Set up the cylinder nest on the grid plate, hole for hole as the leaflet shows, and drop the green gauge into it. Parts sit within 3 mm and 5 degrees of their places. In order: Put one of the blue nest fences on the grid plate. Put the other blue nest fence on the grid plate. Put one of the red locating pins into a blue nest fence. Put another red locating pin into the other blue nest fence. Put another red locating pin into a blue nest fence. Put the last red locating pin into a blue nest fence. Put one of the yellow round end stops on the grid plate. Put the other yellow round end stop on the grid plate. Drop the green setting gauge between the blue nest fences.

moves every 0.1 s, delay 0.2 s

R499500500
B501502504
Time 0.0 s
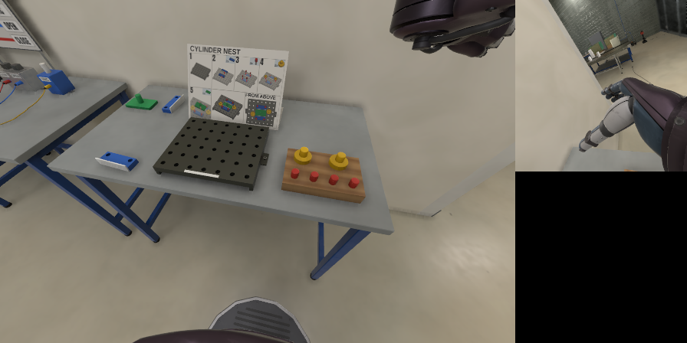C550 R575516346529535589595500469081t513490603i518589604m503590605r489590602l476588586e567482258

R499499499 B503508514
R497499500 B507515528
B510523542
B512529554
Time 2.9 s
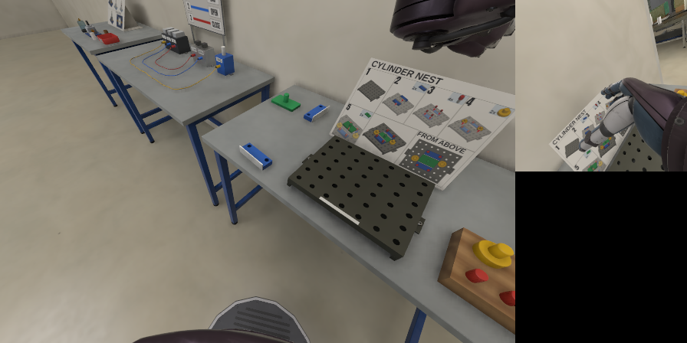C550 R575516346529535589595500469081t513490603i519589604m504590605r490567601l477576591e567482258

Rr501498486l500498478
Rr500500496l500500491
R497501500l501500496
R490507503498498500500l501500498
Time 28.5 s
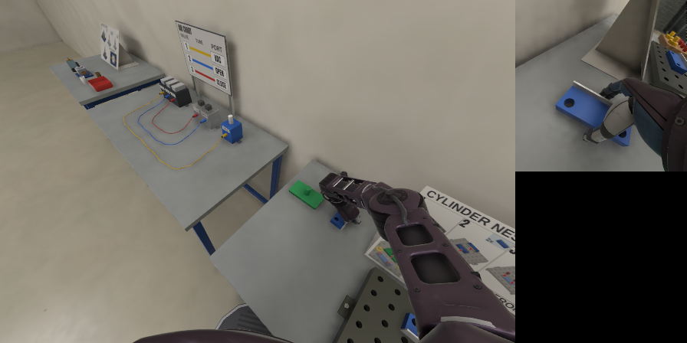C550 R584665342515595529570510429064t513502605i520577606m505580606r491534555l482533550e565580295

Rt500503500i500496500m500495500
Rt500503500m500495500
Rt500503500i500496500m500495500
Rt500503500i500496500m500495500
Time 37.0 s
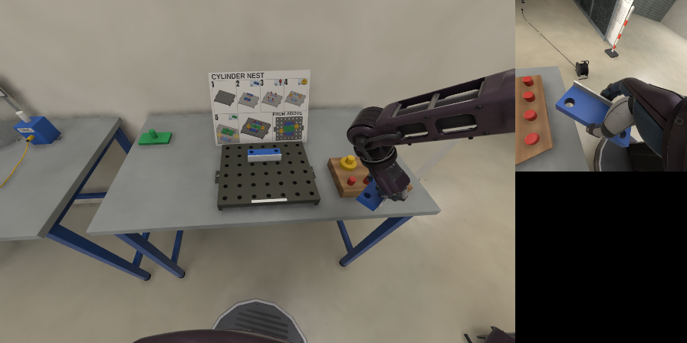C550 R575595324515594530570511430045t513513605i519570605m504570605r492536547l482534543e579510283

R499520499e501521499
R499520499e501521499
R499518499e500520499
R498515499e500519498
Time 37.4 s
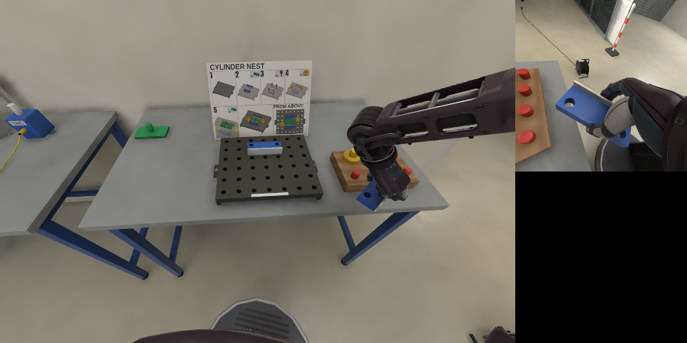C550 R576595324515594530570511430045t513513605i519570605m504570605r492536547l482534543e578510283

R498511499e500514497
Re501508498
hold
hold
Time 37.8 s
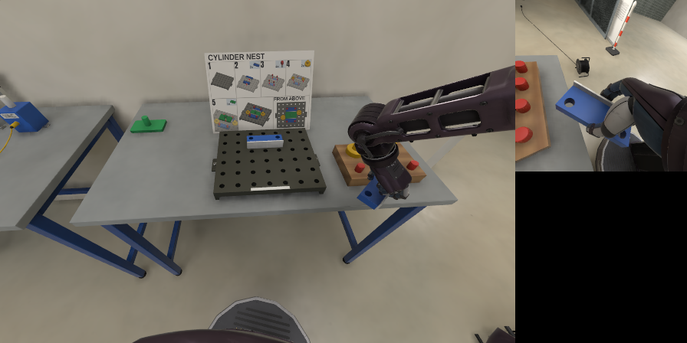C550 R575593324515594530570511430045t513513605i519570605m504570605r492536547l482534543e578509283

Rt500523495i500489500l500501500
hold
R499499499
R495499500
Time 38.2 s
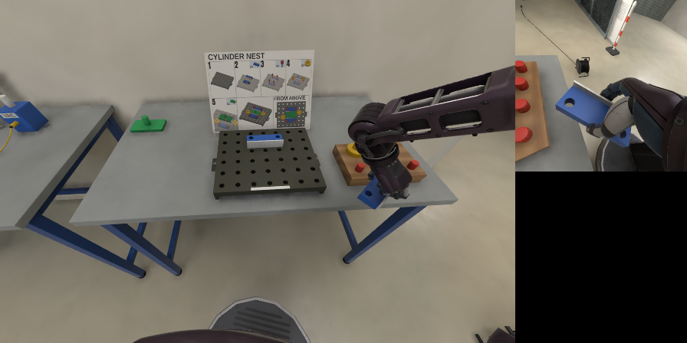C550 R575593324515594530570511430045t512513605i520570606m504570605r492536547l481535543e579510282

R486499504
R477500509500499500500e480498513
R471500512500496500500e471494515
R470500512500492500500e473494512
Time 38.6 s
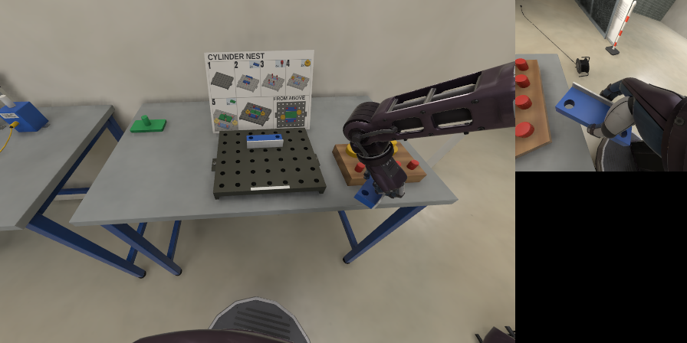C550 R572593325515594529570511430045t511513604i520570606m505570605r492536547l481535543e577510284

R473499510500486500500t503523495m500487496
R478499508500482500500
R480499507500480500500
R482500507501480500500
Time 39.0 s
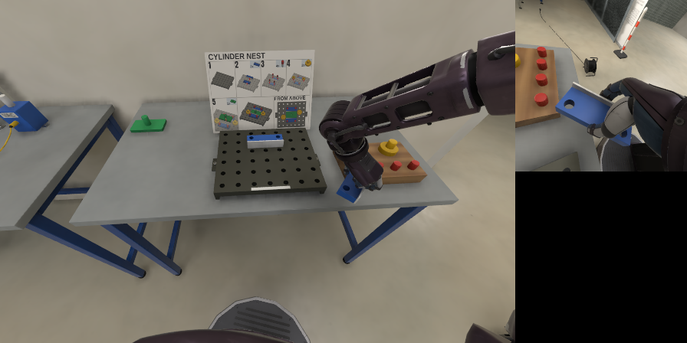C550 R561594330510594531580511441045t511513605i520570606m505570605r492536547l481535543e567508289

R482499507501480500500
R482499507500480500500
R482499507500480500500
R483499506500480500500
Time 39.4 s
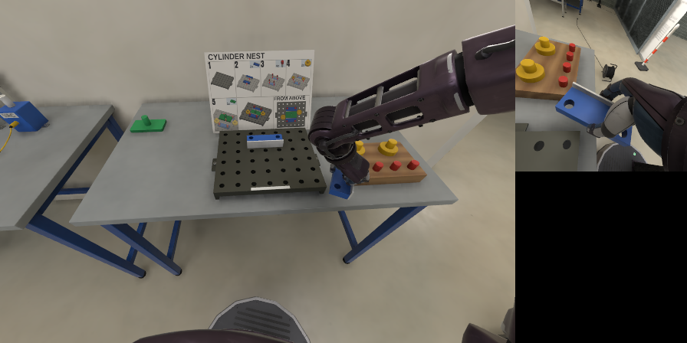C550 R553594334501594533593511466045t512513605i520570606m505570605r492536547l481535543e564508290

R484499506500480500500
R484499506500481500500
R484499506500480500500
R484499506501480500500
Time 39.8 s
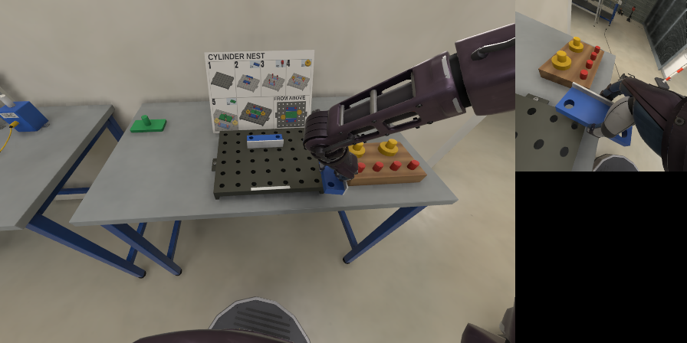C550 R547594337492594532599511494045t512513605i520570606m505570605r492536547l481535543e563507290

R485499506501480500500e508505500
R485499506500480500500e512509500
R485500506500480500500e515513501
R485499506500481500500t503523495i499489499e512510500
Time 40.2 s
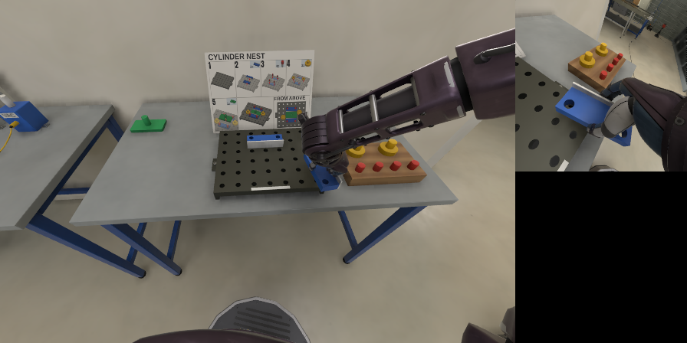C550 R540595340483594528597511523045t512512605i520570606m505570605r492536547l481535543e564508290

R485499506500481500500e512511500
R485499506501480500500e512512500
R484499507501480500500e514515501
R484499507500480500500e512515501
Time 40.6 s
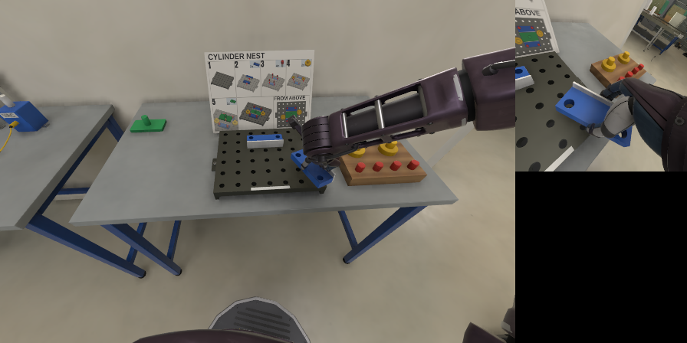C550 R534595343476595522587511549045t513512605i520570606m505570605r492536547l481535543e570512290

R485499507500480500500
R484499506501480500500
R483499506501481500500
R483499507501481500500
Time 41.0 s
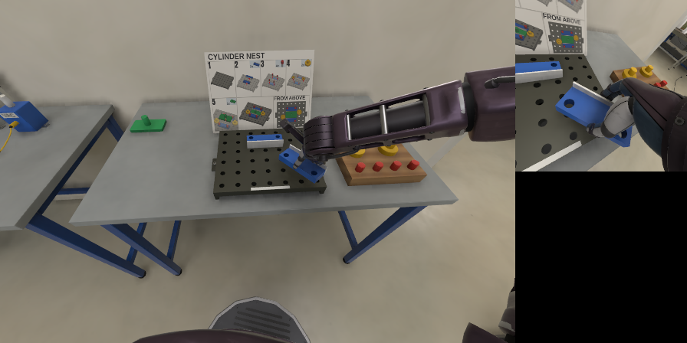C550 R528595346471595514569511572045t513512605i520570606m505570605r492536547l481535543e574518291

R484499508501480500500
R483500507500480500500
R483500507500481500500
R481501507501480500500e499510505
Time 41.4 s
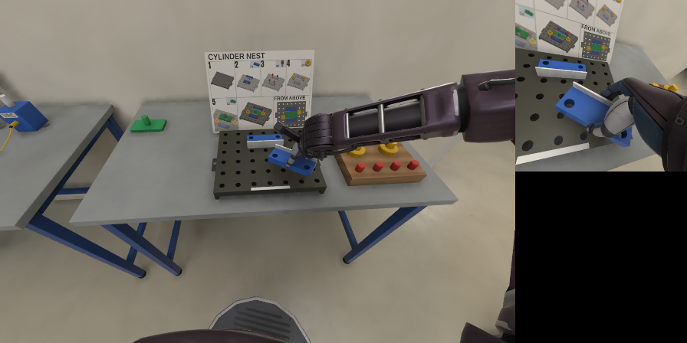C550 R521595349468595506546510588045t513512605i520570606m505570605r492536547l481535543e574520291

R481502508501480500500e500514506
R481504508501480500500e496512507
R481506508501481500500
R481510507501482500500
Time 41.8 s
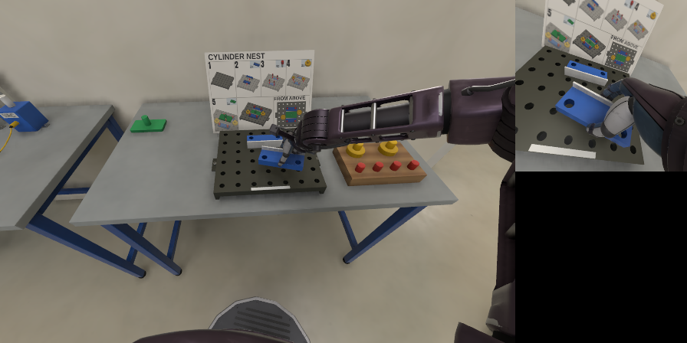C550 R514597352468595497519509598045t513512605i520570606m505570605r492536547l481535543e573524293

R482515507501485500500
R486520506501490500500
R492519503
R497514500500499500500
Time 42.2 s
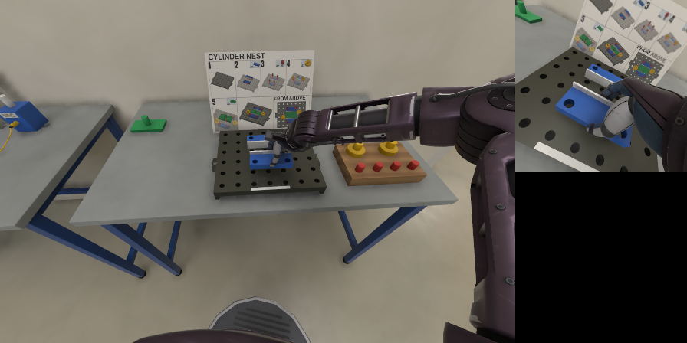C550 R507603355469595490495509599045t513512605i520570606m505570605r492536547l481535543e569528297

R499506499
hold
hold
hold
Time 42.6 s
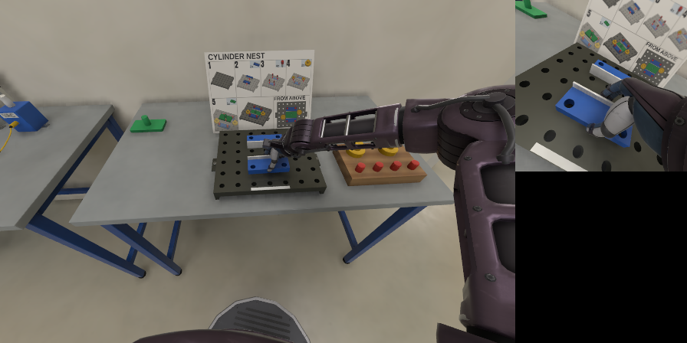C550 R506608356469595489493509599045t513512605i520570606m505570605r492536547l481535543e567533299

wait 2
R499502500500500501500
R500506500500499503500
R500506500
R499504500
hold
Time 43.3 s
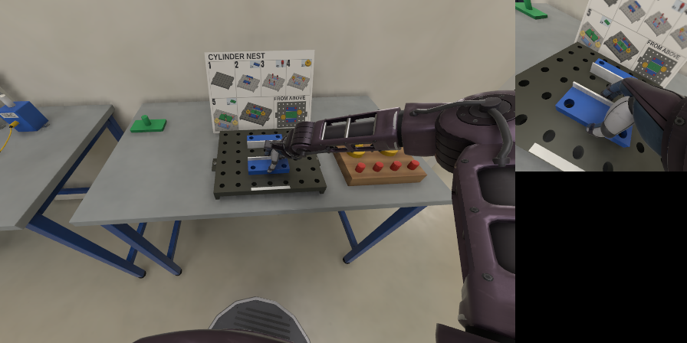C550 R506610356467594489492509599045t513512605i520570606m505570605r492536547l481535543e568535299

R499500499
Rt501523495m501488498
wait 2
R499501499t500512499i500495500m500494499
Rt499500500i499500500m499500500
Rt500498500i500502500m499502500
Rt500496500i500504500m500504500
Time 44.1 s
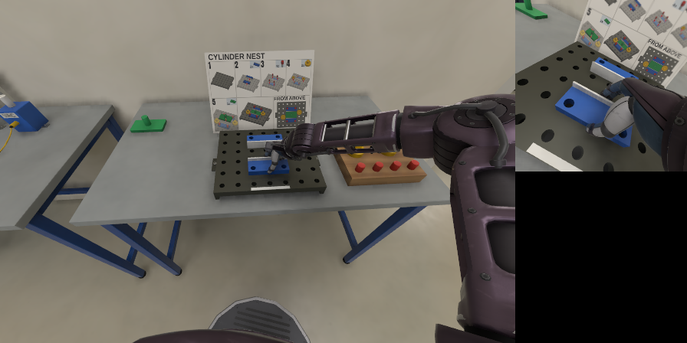C550 R506611357467594489492509599047t513511605i520571606m505571605r492536547l481535543e568536300

Rt500487499i500511500m500510500r500500501l500500501
Rt500482499i500514499m500516500r500497503l501498504
Rt500486499i500510499m500510500r500498505l500499503
Rt500494500i500503499m500504500l501498504
Rr500500504l500500503
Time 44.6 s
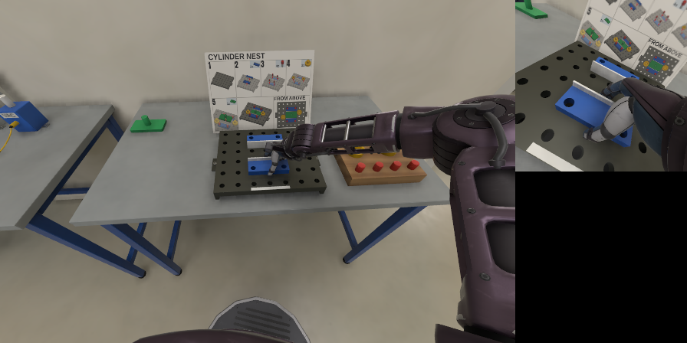C550 R506611356467594489492509599069t513500604i520581606m505581605r492535548l481535544e568536300

Rr500501506
Rr500500506l500500501
Rr500500505l500500501
Rr500500503
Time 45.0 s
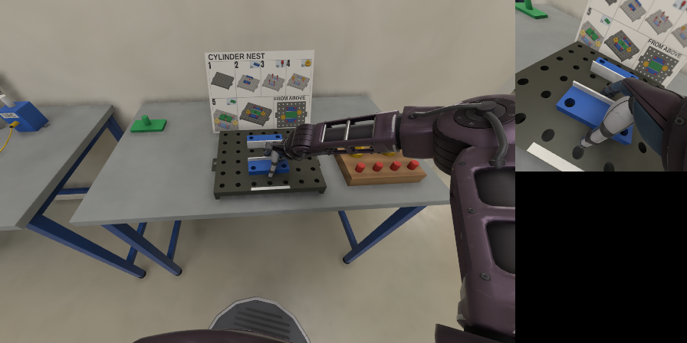C550 R506611356467594489492508599079t513494604i520584605m505585605r492534553l482534548e568536300

Rl501499501
Rl501499501
R498499499t500502500i500497500m500497500r500501500
R499492499t500512500i500487500m500487500r500500498
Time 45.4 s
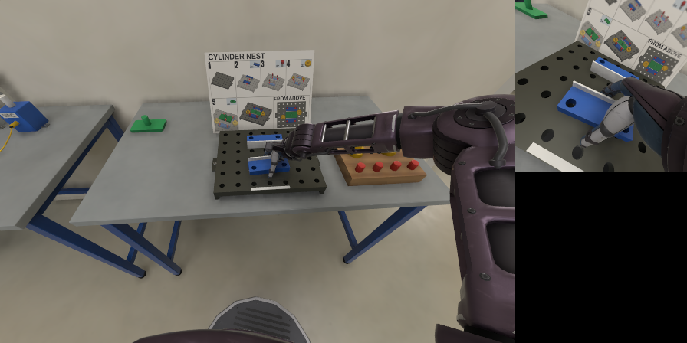C550 R506611356467594489492508599078t513494604i520584605m505585605r492533558l482533549e568536300

R499482500501501500500i500487500
R507471499502504500500t500511500i500495500m500493500r500500498
R518463498503507499500t500504500m500501500e514473486
R533466496504509499500t500504500i500496500m500497500e523475480
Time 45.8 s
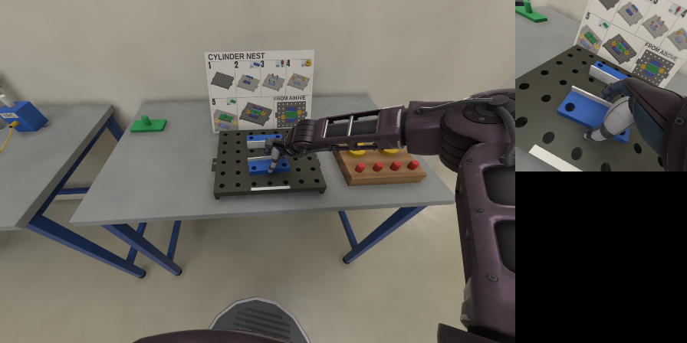C550 R506606356467594490493508599057t513505605i520573605m505574605r492533556l482533550e569534299

R545476496504510499500t500513499i500490500m500492499r500500498l500501499
R553488497504511499500t499500500i500499500m500499500r500500499l500500501
R555495498505512498500i500501500m500499500l500500501e538509474
R554499497505512498500t500494500r500500501l500500501e536514474
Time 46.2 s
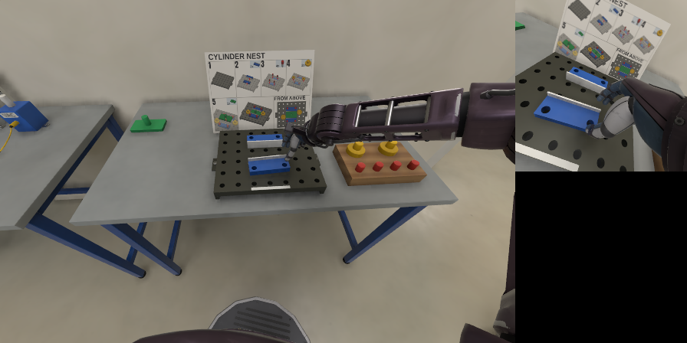C550 R522594356467595500506502600043t513513605i520567605m505569605r492534555l482533549e578525291

R554500497505513498500
R555500497505513497500
R555499497505513497500
R554500497505512497500
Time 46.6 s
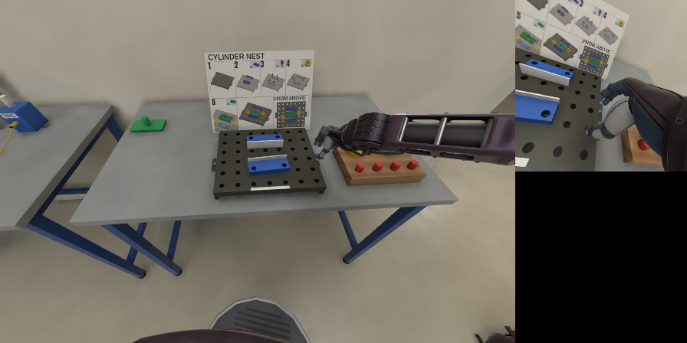C550 R545594355471595513524494597050t513508605i520570605m505571605r492534556l482533550e592529280

R555501497505511497500e521516474
R552503497504510497500
R547506498503509497500
R533509499502507498500
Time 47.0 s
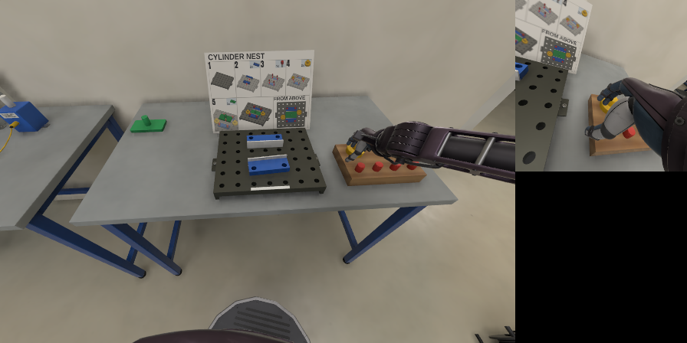C550 R568594355477594524540487591050t513508605i520570605m505571605r492534556l482533550e602534269

R516512499
R504509499501501499500
hold
hold
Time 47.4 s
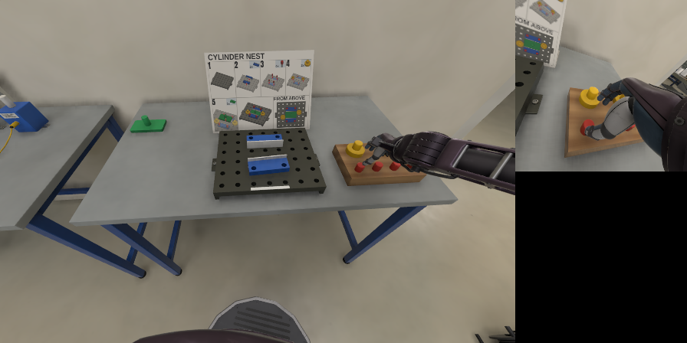C550 R581598355481594528546484587050t513508605i520570605m505571605r492534556l482533550e605538264

hold
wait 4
R499508500t500506500i500495500m500495500
R499517500
R499523500i500495500m500495500
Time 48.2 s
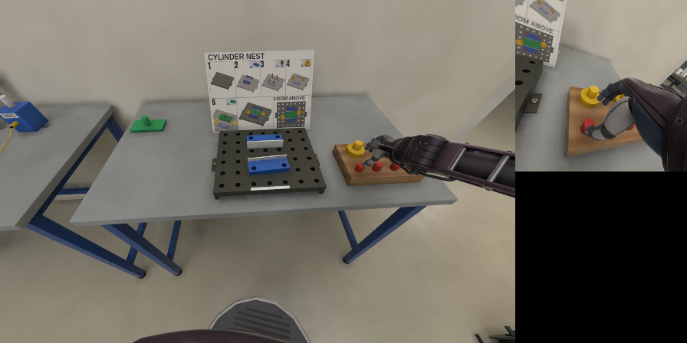C550 R581599355482594528546483587050t513508605i520570605m505571605r492534556l482533550e606539264

R499523500t500504500i500495500m500495500
R498520500t500504500i500495500m500495500
R498514499t500504500i500495500m500495500
R499507499t500504500i500495500m500495500
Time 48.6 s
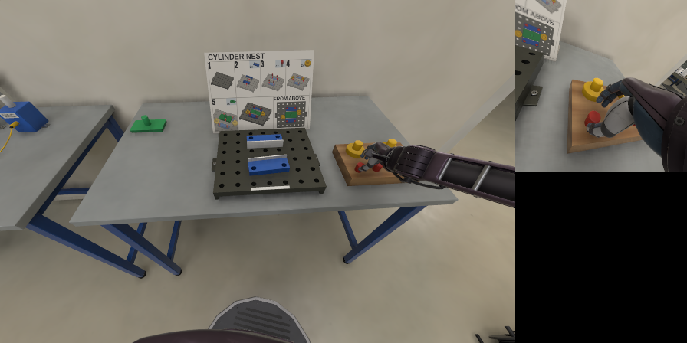C550 R581607355482594528546483587038t513514605i520564605m505565605r492534556l482533550e605544266

Rt500504500i500495500m500495500
Rt500504500i500495500m500495500
Rt500504500i500495500m500495500
Rt500505500i500495500m500495500
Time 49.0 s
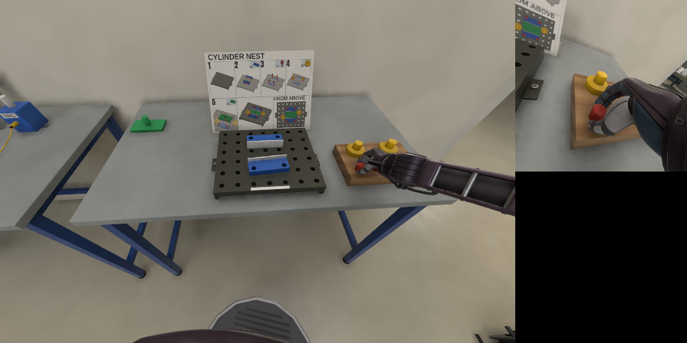C550 R580611355482594528546483587027t513519605i520558605m505558605r492534556l482533550e605546266

Rt500505500i500495500m500495500
Rt500503499i500498499m500499499
Rt500509497i499496498m500497498r500500498l500500498
Rt501514496i499494498m500494497
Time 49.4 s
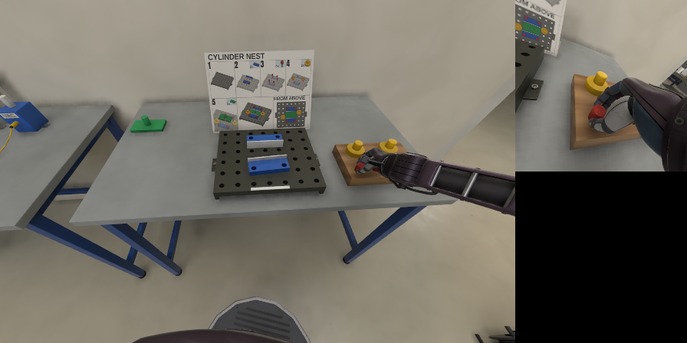C550 R580611355482594528546483587020t513522605i520554606m505554606r492534556l482533550e605546266

Rt501515495i499493498r500500497l501500498
Rt501515496m500493497l501500498
Ri499493498m500492497r500500498
Rr500500498l500500498
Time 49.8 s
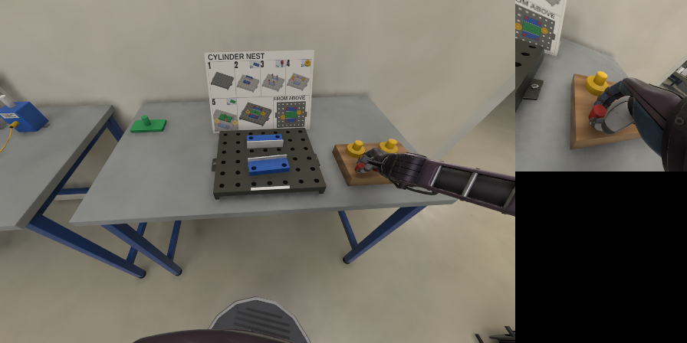C550 R580611355482594528546483587018t513523604i520553605m505554605r492534554l482533549e605546266

R499494500r500500498l500500498
R499485500
R499476499i499493498r500500498l500500498e501483496
R499470499e501480495
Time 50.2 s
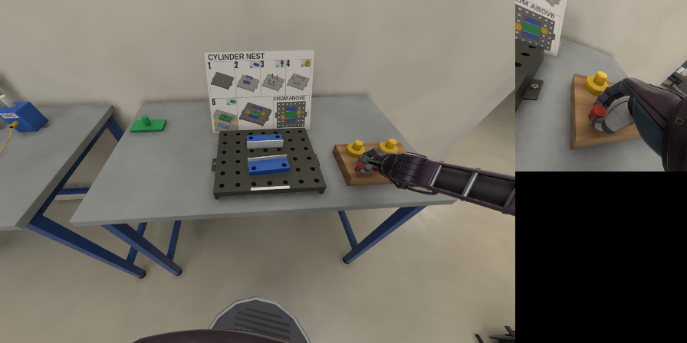C550 R580610355482594528546483587018t513523604i520553605m505554605r492534551l482533546e605546266

R493463501
R484458505499499500500r500501498l500501499
R470460511499497500500
R458471516499496499500
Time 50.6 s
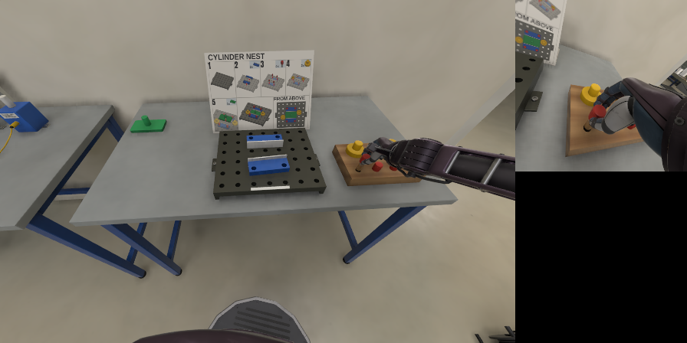C550 R580599355482594528546483587018t513523604i520553605m505554605r492534549l482533545e605539265

R450484520499497499500
R447493521499497500500t502515496r499501499l500501499e472490534
R446497521500497500500e469492534
R447498520500496500500
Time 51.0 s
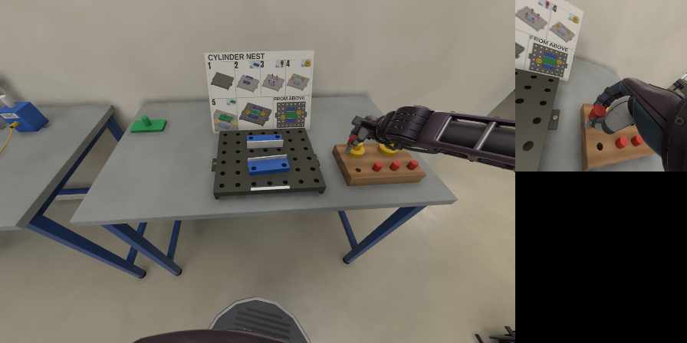C550 R565587361481595526542484589018t513523604i520553605m505554605r492534548l482534544e599532274

R446498520500496500500
R447499520499496500500
R446499520499497500500
R446499520500497500500
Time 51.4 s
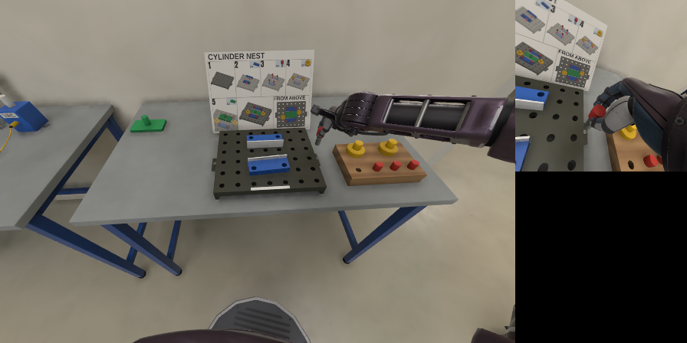C550 R543586370480595524538485591018t513523604i520553605m505554605r491535547l482535543e585529288

R446499520500496500500
R447499520500496500500
R446500520500497500500
R446502520500497500500
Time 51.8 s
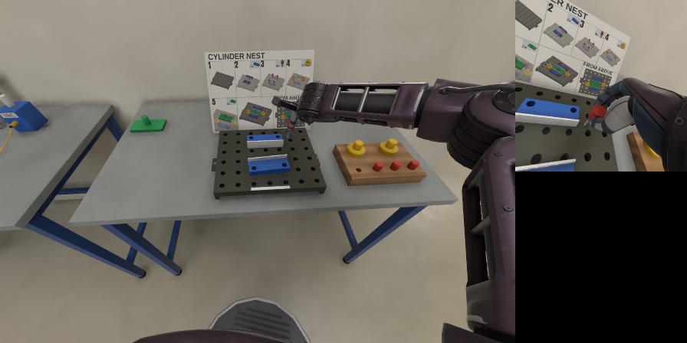C550 R521586379479595522533486593018t513523604i520553605m505554605r491535547l482535543e568531299

R449506519500497500500
R456514516e452526510
R469519511501498500500e467531506
R486519505e484527504
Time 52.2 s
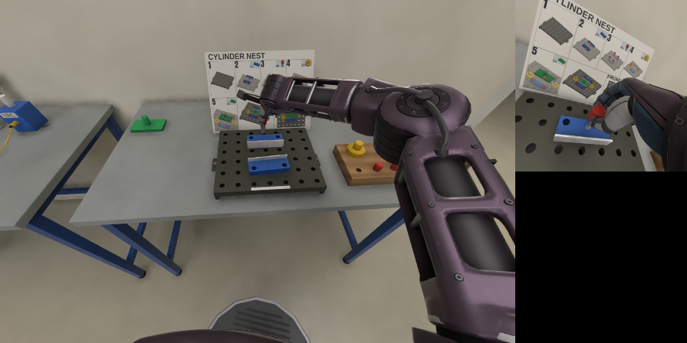C550 R499587387478596519529488595018t513523604i520553605m505554605r491535547l482535543e547536306

R498513502e497518501
hold
R500501499
hold
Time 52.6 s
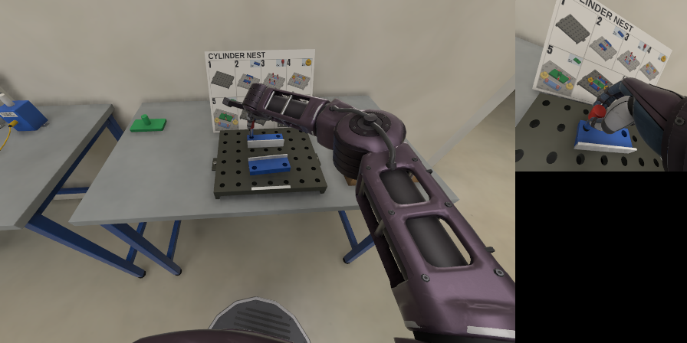C550 R491594390477596519527487595018t513523604i520553605m505554605r491535547l482535543e538546307

hold
R500499499
hold
hold
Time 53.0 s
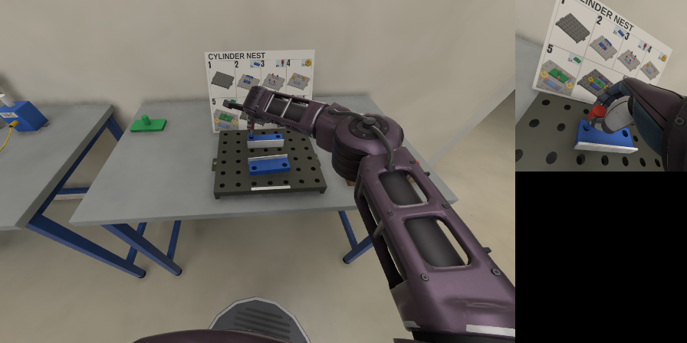C550 R491595390477595520527487595018t513523604i520553605m505554605r491535547l482535543e538547307

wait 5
R499500500500500499500
R499501501e497506501
R499502500
R500503499
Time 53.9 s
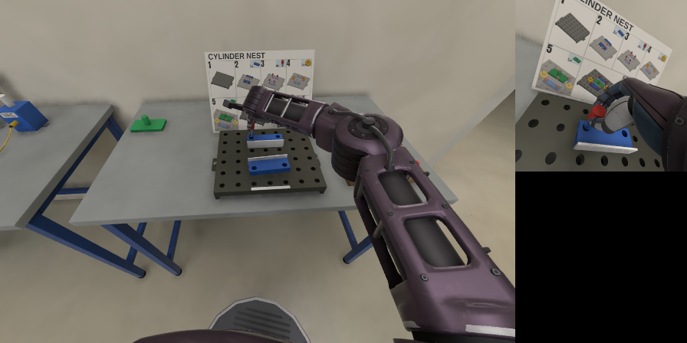C550 R491595391478596520527487595018t513523604i520553605m505554605r491535547l482535543e538547307

R500503499
R499504499e500510499
R499505499e500514500
R500505499
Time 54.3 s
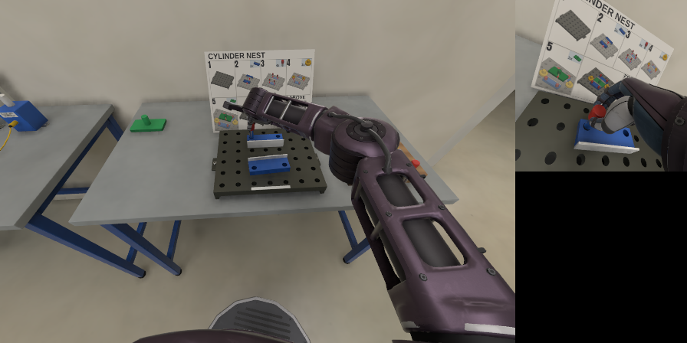C550 R491596391478596520527487595018t513523604i520553605m505554605r491535547l482535543e537549307

R500505499t503515496m499493498r500501500
R499505499
R499505499
R499505499
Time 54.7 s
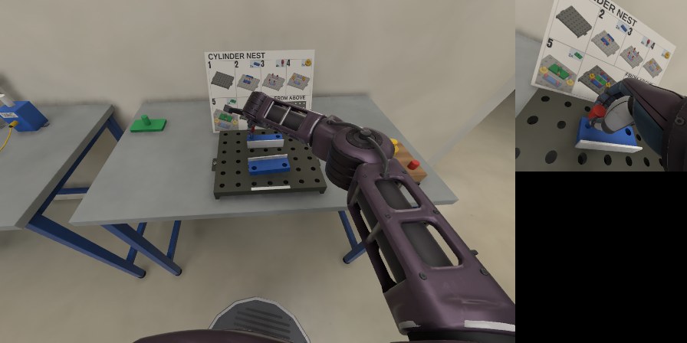C550 R491599391478596520527487595017t514523604i520553605m505554605r491536547l482535543e538553307

R500505499
R500505499
R500505499
R499504499t500515496
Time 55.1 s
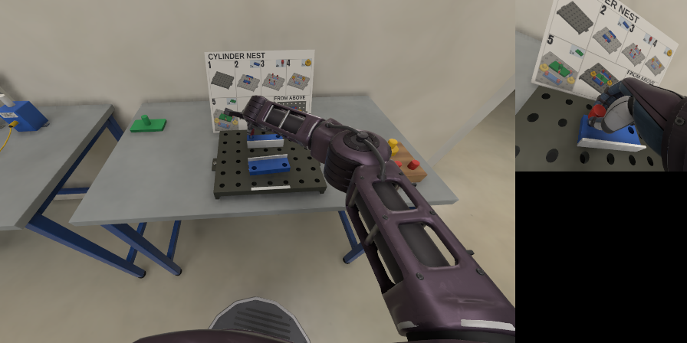C550 R491601391478596519527487595017t515523605i520553605m504553605r491536547l482535543e537554307

R499504499
R499505499
R499505499
R499505499
